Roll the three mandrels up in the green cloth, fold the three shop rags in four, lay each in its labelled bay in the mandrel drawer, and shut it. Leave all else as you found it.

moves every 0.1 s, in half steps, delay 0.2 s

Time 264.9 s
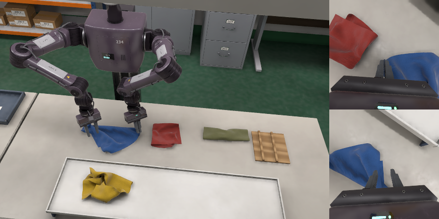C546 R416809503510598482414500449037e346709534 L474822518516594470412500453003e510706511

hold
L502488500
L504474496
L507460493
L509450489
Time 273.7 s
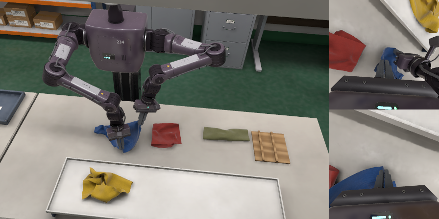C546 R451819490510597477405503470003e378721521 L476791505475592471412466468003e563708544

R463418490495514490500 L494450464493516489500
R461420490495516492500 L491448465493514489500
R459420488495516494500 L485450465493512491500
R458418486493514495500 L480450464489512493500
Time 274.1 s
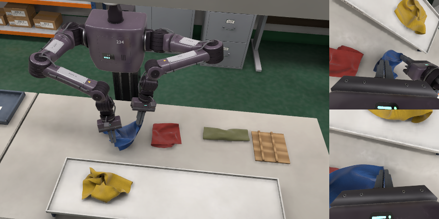C546 R442801488514595473402508481003e365711524 L475780497478592469406471481003e559702540

R458418486492514497500 L478452464487512493500
R458418486490514497500 L476452464489510491500
R460418486488514497500 L474452464489510491500e466466479
R460418486490514499500e474460525 L475452466487510493500e468468485
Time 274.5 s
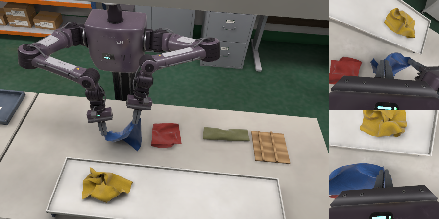C546 R433783484513593465401511491003e355704530 L471769488481591463403476491003e553696536

R461420488490514499500e476456526 L475454466487510493500
R461420490490514499500e479446534 L473454467487510493500
R461420488490514499500e482446538 L473454467487510493500
R461420488490514499500e484446540 L475454468489510493500
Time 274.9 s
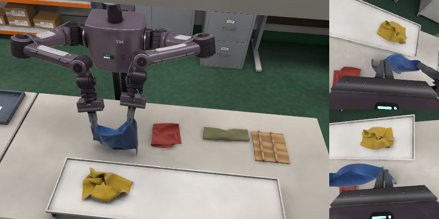C546 R425766481510589456401512501003e349693537 L465759480482588457402481501003e546689533

R469434489490510499500e489458531 L480462476491508495500
R479454490494508499500e492478519 L486472483491506495500
R489476495 L493486491
L498496498
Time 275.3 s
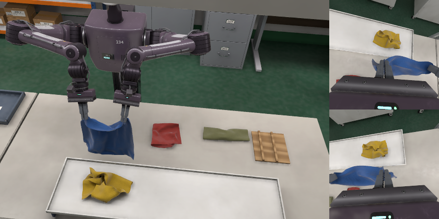C546 R418751478508586450401514508003e346684544 L460751474484586452401486508003e541685531

hold
hold
hold
hold
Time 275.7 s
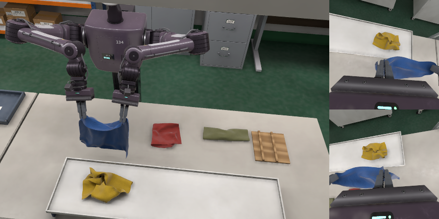C546 R417751477507586450401514509003e346684544 L460751473484586451401486509003e541685531

hold
hold
R500500504
hold
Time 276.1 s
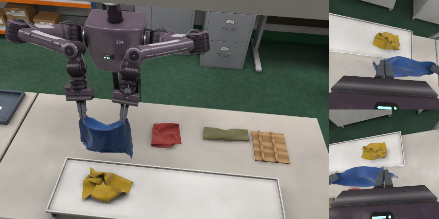C546 R417751477507586450401514509003e346684544 L460751473484586451401486509003e541685531

hold
R500498502
hold
hold
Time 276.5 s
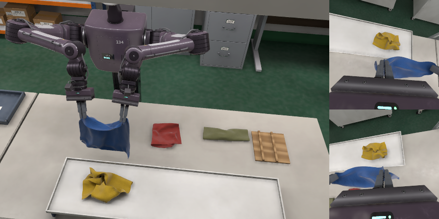C546 R417751478507586450401514509003e346684544 L460751473484586451401486509003e541685531

hold
hold
hold
hold
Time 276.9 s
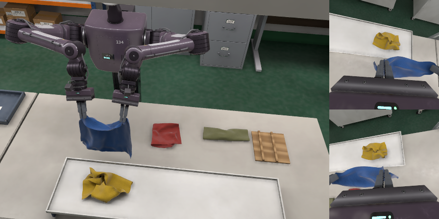C546 R417751478507586450401514509003e346684544 L460751473484586451401486509003e541685531

hold
hold
hold
hold
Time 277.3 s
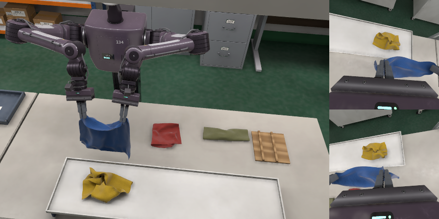C546 R417751478507586450401514509003e346684544 L460751473484586451401486509003e541685531

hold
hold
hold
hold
